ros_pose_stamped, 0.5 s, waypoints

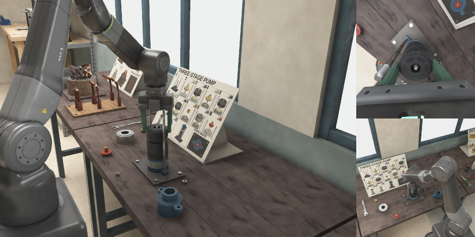R 493 154 162, 0 0 -100, 80 -60 0, 73. Base. Camera 32 -769 606, 47 80 -37, 86 -51 0
pose: {position: {x: 0.4931, y: 0.1544, z: 0.1617}, orientation: {x: 0.893, y: 0.449, z: -0.002, w: 0.001}}
gripper: {position: 0.0728}
base: {forward: 0.0000, left: 0.0000, turn_left: 0.000}

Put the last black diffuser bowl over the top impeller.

pose: {position: {x: 0.4935, y: 0.1546, z: 0.1519}, orientation: {x: 0.893, y: 0.449, z: -0.002, w: 0.001}}
gripper: {position: 0.0629}
base: {forward: 0.0000, left: -0.0001, turn_left: 0.000}
